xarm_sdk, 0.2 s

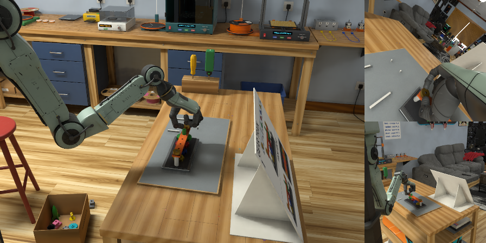R 644 -65 73, 1 -1 -100, 89 -46 1, 8, tips 19 37 129, 28 74 131, 8 54 84, -13 51 74. Base. Camera -8 -1076 740, 47 75 -47, 85 -52 1
arm.set_servo_cartesian([644.4, -65.1, 72.7, 179.3, 0.4, 62.9])
arm.set_gripper_position(56)
arm.move_thumb(18.6, 37.3, 129.1)
arm.move_index(28.4, 74.0, 130.8)
arm.move_middle(8.3, 53.8, 83.5)
arm.move_ring(-13.4, 50.8, 73.8)
base.move(0.0, 0.0, 0.0)

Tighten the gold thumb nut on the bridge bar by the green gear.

arm.set_servo_cartesian([644.8, -64.6, 72.5, 179.3, 0.4, 62.9])
arm.set_gripper_position(0)
arm.move_thumb(25.6, 42.3, 127.1)
arm.move_index(24.5, 68.9, 128.8)
arm.move_middle(8.3, 53.8, 83.2)
arm.move_ring(-13.4, 50.8, 73.1)
